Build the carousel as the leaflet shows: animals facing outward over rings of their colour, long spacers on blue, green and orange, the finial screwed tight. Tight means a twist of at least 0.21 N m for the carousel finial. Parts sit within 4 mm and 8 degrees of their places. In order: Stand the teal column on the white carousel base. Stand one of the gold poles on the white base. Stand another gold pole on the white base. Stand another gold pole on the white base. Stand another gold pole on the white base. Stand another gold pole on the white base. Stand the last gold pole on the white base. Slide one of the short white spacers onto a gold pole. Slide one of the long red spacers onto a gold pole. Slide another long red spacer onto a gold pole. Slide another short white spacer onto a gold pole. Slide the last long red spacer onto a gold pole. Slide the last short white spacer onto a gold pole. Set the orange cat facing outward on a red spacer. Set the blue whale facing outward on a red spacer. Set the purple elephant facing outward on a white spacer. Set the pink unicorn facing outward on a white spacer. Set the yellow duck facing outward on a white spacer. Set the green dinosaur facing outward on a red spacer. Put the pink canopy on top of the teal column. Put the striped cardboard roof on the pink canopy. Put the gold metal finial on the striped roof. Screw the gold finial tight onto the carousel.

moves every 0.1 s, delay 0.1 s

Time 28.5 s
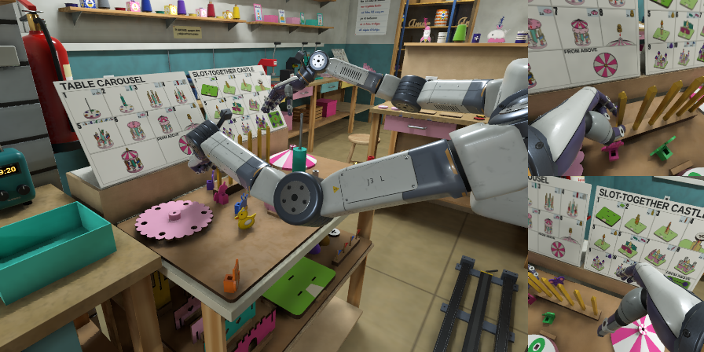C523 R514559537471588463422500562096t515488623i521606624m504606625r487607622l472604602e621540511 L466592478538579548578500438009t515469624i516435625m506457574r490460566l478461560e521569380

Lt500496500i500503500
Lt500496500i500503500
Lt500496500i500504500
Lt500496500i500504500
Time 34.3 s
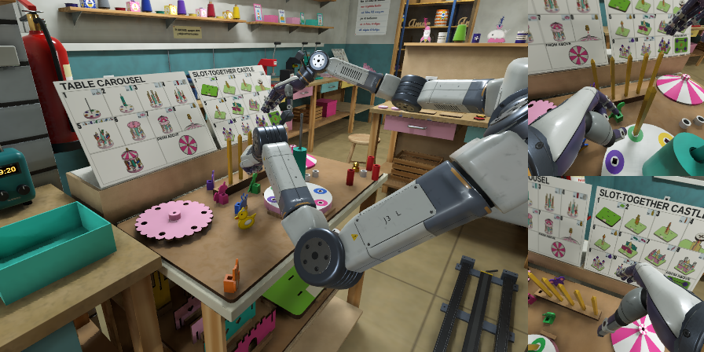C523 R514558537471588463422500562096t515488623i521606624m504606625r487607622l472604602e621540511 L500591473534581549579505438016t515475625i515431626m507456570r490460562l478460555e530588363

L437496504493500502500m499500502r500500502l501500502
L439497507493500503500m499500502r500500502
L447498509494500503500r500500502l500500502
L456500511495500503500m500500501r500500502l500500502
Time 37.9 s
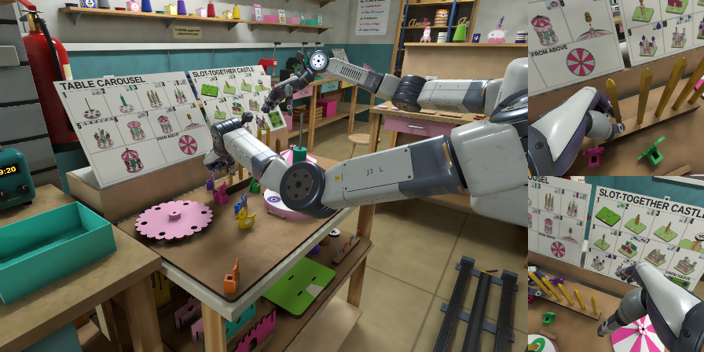C523 R514559537471588463422500562096t515488623i521606624m504606625r487607622l472604602e621540511 L474598488529588537578500437000t515466625i516445626m506456574r490460566l479461559e524567387

L500480500t501488497i501510497m500500497r500500497
L506467495500505500500t501490497m500500497r500500497l501499498
L518461487500514500500i502511497m500500497l501499498e489494486
L533465476500523500500e488502475
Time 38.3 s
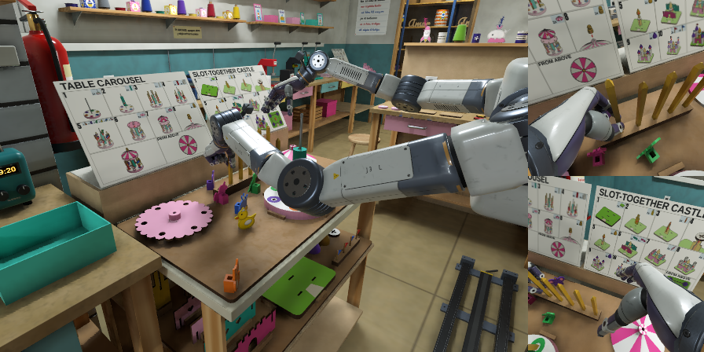C523 R514559537471588463422500562096t515488623i521606624m504606625r487607622l472604602e621540511 L475590487531588535576500435000t515464624i516444626m506456570r490460562l479460556e523566387

L546476465500529500500m500500497r500500497l500500498
L555489459500532499500
L559496457500533499500
L559500457500533499500m500500497r500499498l500499498
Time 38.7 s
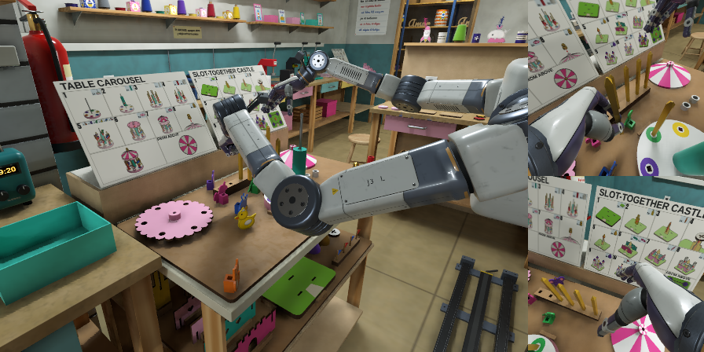C523 R513559537471588463422500562096t515488623i521606624m504606625r487607622l472604602e621540511 L493581474541588522547501412000t515464624i516444626m506456567r490460559l479460554e520569376

L558504458499533499500
L555507460499532499500
L549511465499529499500m500499498r500499498l500499499
L538515473500523499500
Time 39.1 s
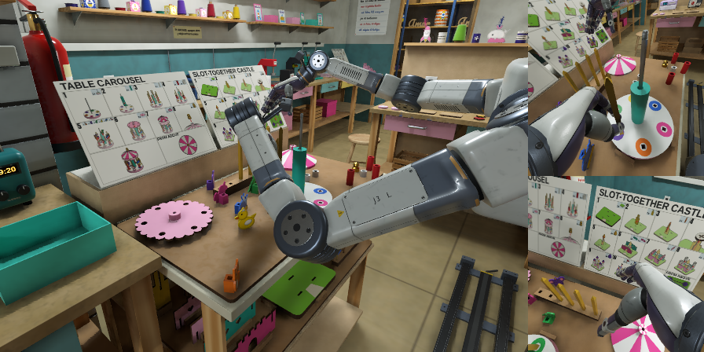C523 R514559537471588463422500562096t515488623i521606624m504606625r487607622l472604602e621540511 L515583457546589504507500400000t515464624i516444626m506456564r490459557l479459552e521576365

L526519482500518499500
L515517490500512499500t502490497r499498499
L507510496
hold
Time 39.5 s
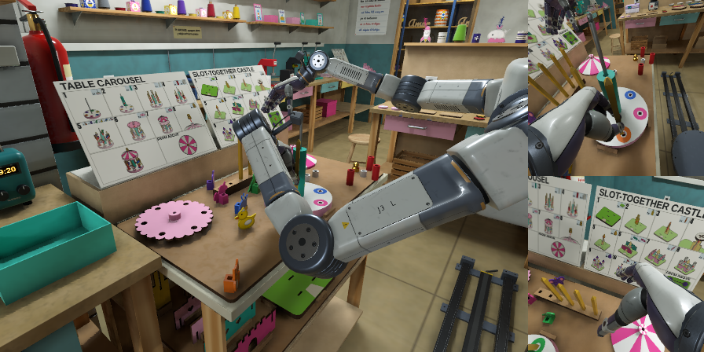C523 R514559537471588463422500562096t515488623i521606624m504606625r487607622l472604602e621540511 L524588451546589494487500401000t515464624i516444626m506455563r490458556l478458551e523581361

hold
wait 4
L500501501
hold
hold
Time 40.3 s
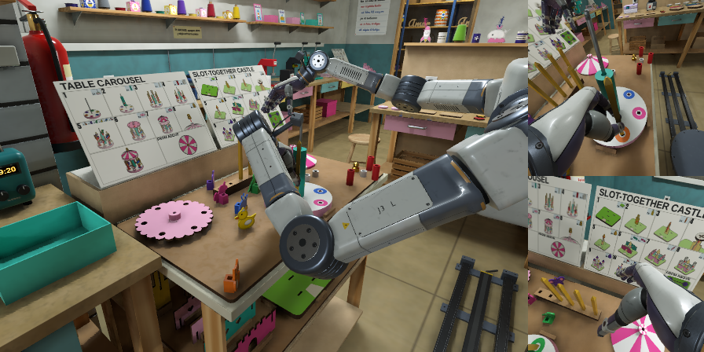C523 R514559537471588463422500562096t515488623i521606624m504606625r487607622l472604602e621540511 L524589450546588494485500401000t515464624i516444626m506455563r490457556l478458551e523581361

hold
hold
L500502499501499500500
L501504498502497500500
L501506498502496500500
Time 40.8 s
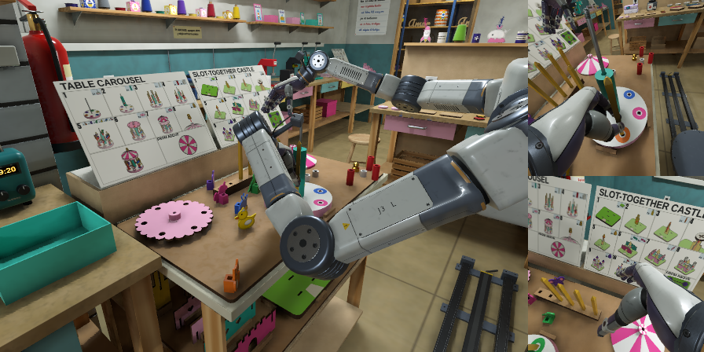C523 R514559537471588463422500562096t515488623i521606624m504606625r487607622l472604602e621540511 L525590451546588494486501401000t515464624i516444626m506455563r490457556l478458551e523581361

L501506498
L500507499501498500500
L500507500
L500507500500500500500
